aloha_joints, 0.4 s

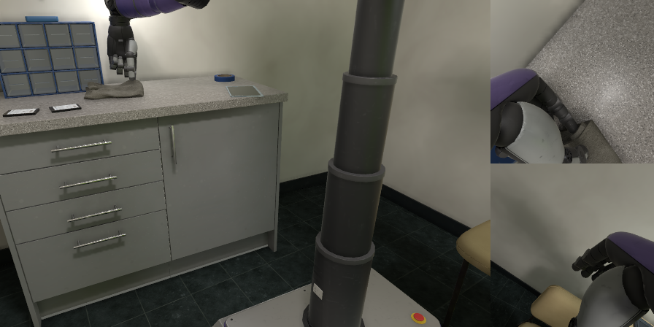R joints 69 5 -66 109 34 -114 77, 660 78 1328, 0 0 -100, 100 0 0, 168, tips 26 -18 216, 37 182 218, 7 183 219, -22 184 213, -49 181 180. L joints -36 41 123 39 14 -88 -34, -369 1078 963, -11 -55 -83, -13 -82 56, 11, tips 27 -57 216, 28 -112 218, 10 -76 128, -17 -71 114, -37 -69 103. Torso joints 760. Camera -663 -636 1231, 43 82 -39, 89 -46 0
[-0.628, 0.722, 2.140, 0.678, 0.236, -1.536, -0.598, 0.07, 0.027, -0.057, 0.216, 0.028, -0.112, 0.218, 0.010, -0.076, 0.128, -0.017, -0.071, 0.114, -0.037, -0.069, 0.103, 1.211, 0.090, -1.148, 1.899, 0.592, -1.995, 1.346, 1.00, 0.026, -0.018, 0.216, 0.037, 0.182, 0.218, 0.007, 0.183, 0.219, -0.022, 0.184, 0.213, -0.049, 0.181, 0.180, 0.760]

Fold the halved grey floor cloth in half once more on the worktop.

[-0.616, 0.717, 2.158, 0.691, 0.213, -1.557, -0.608, 0.09, 0.026, -0.051, 0.218, 0.026, -0.112, 0.219, 0.011, -0.077, 0.130, -0.017, -0.070, 0.116, -0.037, -0.068, 0.105, 1.211, 0.091, -1.148, 1.900, 0.592, -1.994, 1.347, 1.00, 0.026, -0.018, 0.216, 0.037, 0.182, 0.218, 0.007, 0.183, 0.219, -0.022, 0.184, 0.213, -0.049, 0.181, 0.180, 0.760]
